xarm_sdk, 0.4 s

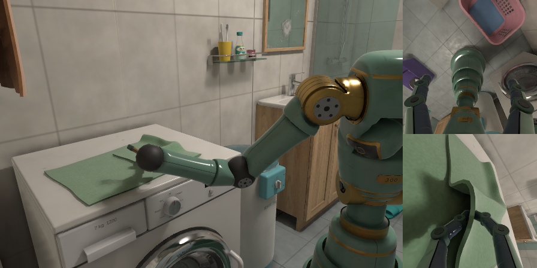R -57 -617 883, -89 -26 -38, -46 43 78, 0, tips 0 -3 98, 0 5 98. L 358 -4 1022, 0 0 -100, 0 -100 0, 83, tips 0 50 96, 0 -49 97. Camera 711 -394 1204, -95 -8 -30, -7 100 -3
right.set_servo_cartesian([-57.0, -617.3, 882.9, 116.2, -29.9, -87.3])
right.set_gripper_position(0)
right.move_thumb(0.0, -3.1, 97.5)
right.move_index(0.0, 5.4, 97.7)
left.set_servo_cartesian([357.6, -3.6, 1021.9, -179.9, 0.1, 0.0])
left.set_gripper_position(850)
left.move_thumb(0.0, 49.7, 96.4)
left.move_index(0.0, -49.3, 96.7)

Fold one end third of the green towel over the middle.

right.set_servo_cartesian([-55.1, -622.9, 881.8, 117.1, -30.2, -87.8])
right.move_thumb(0.0, 26.9, 71.9)
right.move_index(0.0, -32.7, 58.3)
left.set_servo_cartesian([357.7, -3.6, 1021.6, -179.9, 0.1, 0.0])
